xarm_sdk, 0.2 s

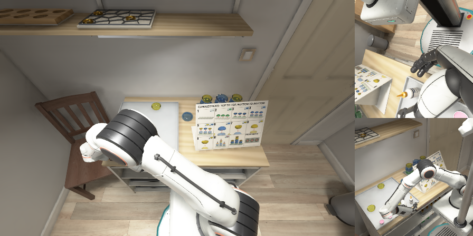R 366 273 127, 64 -72 -27, -69 -38 -61, 98, tips 21 7 177, 34 126 178, 9 126 178, -14 57 94, -30 55 84. Base. Head 0 50. Camera 17 159 828, 64 0 -77, 0 -100 0
arm.set_servo_cartesian([366.0, 273.4, 126.6, -113.9, -47.9, -120.1])
arm.set_gripper_position(611)
arm.move_thumb(21.3, 6.6, 177.0)
arm.move_index(34.1, 125.6, 178.1)
arm.move_middle(9.0, 126.2, 178.0)
arm.move_ring(-13.8, 57.0, 93.9)
arm.move_little(-30.4, 55.3, 84.4)
base.move(0.0, 0.0, 0.0)
head.move(-0.1, 50.5)

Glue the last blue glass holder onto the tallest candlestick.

arm.set_servo_cartesian([372.9, 282.3, 132.4, -113.2, -42.2, -127.1])
arm.set_gripper_position(610)
arm.move_thumb(21.4, 6.6, 177.0)
arm.move_index(34.0, 125.8, 178.1)
arm.move_middle(8.9, 125.8, 178.0)
arm.move_ring(-13.8, 57.6, 93.4)
arm.move_little(-30.3, 55.3, 84.5)
base.move(0.1, 0.0, 0.0)
